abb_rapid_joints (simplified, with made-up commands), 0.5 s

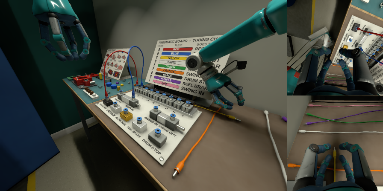R joints 89 28 -120 49 111 -105 -62, 480 -340 69, -53 -54 -65, -19 82 -53, 32, tips 0 -23 123, 22 0 123, 0 23 123, -22 0 123. L joints 82 55 -58 99 101 -99 -99, 454 195 234, -4 -9 -99, 95 31 -7, 32, tips 0 22 123, 23 0 123, 0 -23 123, -23 0 123. Torso joints 483. Base. Head 0 25. Camera 169 0 247, 91 0 -43, 0 -100 0
T_ROB_R: MoveAbsJ [89.5,28.4,-119.8,48.9,111.4,-105.1,-62.1], v10, fine, tool0;
T_ROB_R: g_MoveTo 32.1;
T_ROB_R: Set_thumb [0.0,-22.7,123.2];
T_ROB_R: Set_index [22.2,0.0,123.0];
T_ROB_R: Set_middle [0.0,22.8,122.7];
T_ROB_R: Set_ring [-22.4,0.0,123.4];
T_ROB_L: MoveAbsJ [82.1,55.3,-58.0,99.3,100.8,-98.8,-98.8], v10, fine, tool0;
T_ROB_L: g_MoveTo 31.7;
T_ROB_L: Set_thumb [0.0,22.3,122.9];
T_ROB_L: Set_index [22.7,0.0,123.0];
T_ROB_L: Set_middle [0.0,-22.8,123.0];
T_ROB_L: Set_ring [-22.8,0.0,122.9];
Set_torso [483.0];
Set_base [0.0,0.0,0.0];
Set_head [-0.1,25.1];

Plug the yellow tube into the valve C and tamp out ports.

T_ROB_R: MoveAbsJ [87.3,26.5,-120.1,45.4,110.4,-105.1,-63.2], v30, fine, tool0;
T_ROB_R: g_MoveTo 32.3;
T_ROB_R: Set_thumb [0.0,-22.1,123.3];
T_ROB_R: Set_index [22.1,0.0,123.1];
T_ROB_R: Set_middle [0.0,23.3,123.6];
T_ROB_R: Set_ring [-22.3,0.0,123.5];
T_ROB_L: g_MoveTo 31.8;
T_ROB_L: Set_thumb [0.0,22.4,122.8];
T_ROB_L: Set_index [22.8,0.0,123.0];
T_ROB_L: Set_middle [0.0,-23.1,122.9];
T_ROB_L: Set_ring [-22.7,0.0,123.0];
Set_base [0.2,0.0,0.0];
